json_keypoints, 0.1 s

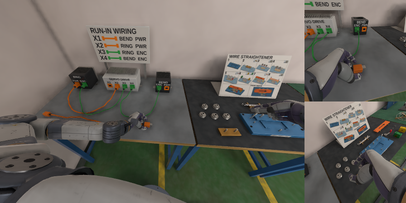R 514 -307 221, 36 60 -71, 70 -68 -21, 23, tips 15 20 124, 15 73 125, 6 43 74, -10 40 66, -22 39 60. L 424 155 27, 27 -56 -78, -94 -34 -8, 23, tips 15 -20 124, 15 -73 125, 7 -43 74, -10 -40 66, -21 -39 59. Base. Head 17 46. Camera 127 24 542, 67 21 -72, 29 -96 0
{"right": {"points": [470.0, -378.4, 306.8, 498.8, -292.0, 225.7, 528.8, -321.1, 216.7], "thumb": [15.3, 20.4, 124.0], "index": [15.0, 73.1, 125.4], "middle": [6.1, 43.3, 74.1], "ring": [-9.9, 40.4, 66.2], "little": [-21.6, 39.5, 59.6]}, "left": {"points": [391.5, 221.8, 120.8, 404.0, 147.5, 24.9, 444.4, 162.3, 28.4], "thumb": [14.7, -20.0, 124.2], "index": [15.3, -73.0, 125.2], "middle": [6.5, -43.4, 73.7], "ring": [-10.0, -40.4, 65.8], "little": [-21.4, -39.3, 59.4]}, "base": [0.0, 0.0, 0.000], "head": [0.299, 0.799]}

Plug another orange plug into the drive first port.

{"right": {"points": [470.0, -378.4, 306.8, 498.8, -292.1, 225.7, 528.8, -321.1, 216.7], "thumb": [15.4, 20.3, 124.0], "index": [14.9, 73.1, 125.3], "middle": [6.0, 43.3, 74.2], "ring": [-9.9, 40.4, 66.3], "little": [-21.5, 39.5, 59.7]}, "left": {"points": [391.6, 221.7, 114.7, 403.9, 147.3, 18.8, 444.5, 162.3, 22.3], "thumb": [14.8, -20.5, 124.2], "index": [15.3, -73.1, 125.2], "middle": [6.5, -43.4, 73.8], "ring": [-10.0, -40.5, 65.6], "little": [-21.2, -39.3, 59.4]}, "base": [0.0, 0.1, 0.000]}
